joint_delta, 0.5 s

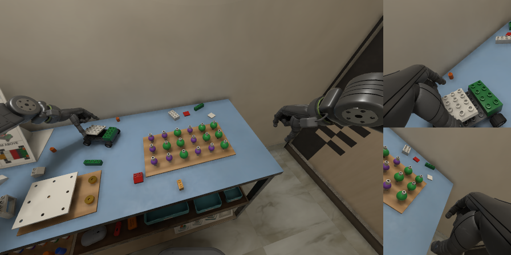R joints 121 81 -108 134 76 -69 46, 432 -270 198, 0 -1 -100, 98 17 -1, 30, tips 13 10 105, 12 69 105, 5 36 63, -8 34 55, -18 33 50. L joints 88 73 -100 75 124 -44 -12, 567 421 87, -4 -40 -92, -99 10 -1, 58, tips 13 9 104, 12 -86 105, 5 -37 62, -8 -34 56, -18 -33 50. Torso joints 630. Base. Head 0 46. Camera 133 0 521, 70 0 -72, 0 -100 0

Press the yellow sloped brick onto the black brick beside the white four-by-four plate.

R500501500501500500500501t500500500i500500500m500500500r500500499l500500500 L551542518502457420482485t500487501i500509501m500500500r500500499l501500500 B500500500
